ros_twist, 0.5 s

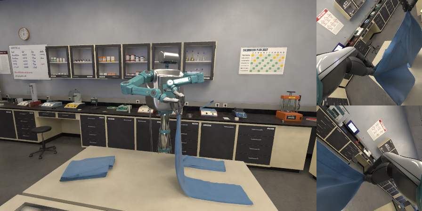R 559 -245 546, 42 17 -89, 69 58 43, 0, tips 15 37 125, 21 50 125, 4 48 125. L 328 -51 548, 9 4 -99, -91 -39 -10, 0, tips 16 -41 126, 23 -50 126, 6 -52 126. Base. Camera 1356 -863 778, -85 49 -18, 49 87 1

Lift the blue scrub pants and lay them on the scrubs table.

right_twist: {linear: {x: 0.043, y: 0.052, z: 0.000}, angular: {x: 0.00, y: 0.00, z: 0.00}}
right_gripper: {position: 0.000}
right_thumb: {thumb_x: 0.000, thumb_y: 0.000, thumb_z: 0.000}
right_index: {index_x: 0.000, index_y: 0.000, index_z: 0.000}
right_middle: {middle_x: 0.000, middle_y: 0.000, middle_z: 0.000}
left_twist: {linear: {x: 0.044, y: 0.052, z: 0.000}, angular: {x: 0.00, y: 0.00, z: 0.00}}
left_gripper: {position: 0.000}
left_thumb: {thumb_x: 0.000, thumb_y: 0.000, thumb_z: 0.000}
left_index: {index_x: 0.000, index_y: 0.000, index_z: 0.000}
left_middle: {middle_x: 0.000, middle_y: 0.000, middle_z: 0.000}
cmd_vel: {linear: {x: -0.043, y: -0.052}, angular: {z: 0.000}}
